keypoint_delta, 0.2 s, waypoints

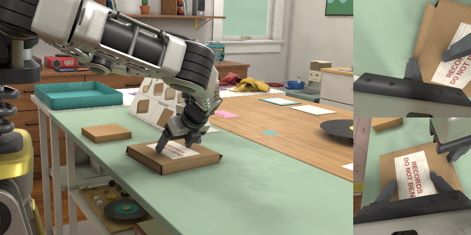R 0 356 1140, -37 75 55, 83 0 55, 90. L 71 365 1239, 9 99 6, -82 11 -56, 0. Base. Camera 402, 0 23 97, 100 -2 0

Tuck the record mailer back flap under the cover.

R498514500502503497503504497 L511497507480500488488503493 B500500500
